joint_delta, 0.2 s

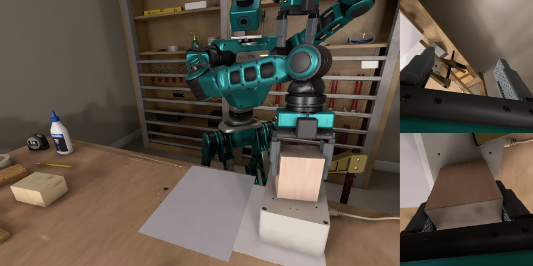R joints 81 19 -60 49 -121 100 -124, 633 -222 994, 12 -7 -99, 54 84 0, 81. L joints 123 11 -79 87 -57 107 -96, 347 -10 1226, 0 0 -100, 0 100 0, 94. Torso joints 204. Camera 936 -525 1250, -88 29 -39, 33 94 -6

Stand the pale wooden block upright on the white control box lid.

R498502500504500501507513 L500500500499500500500500
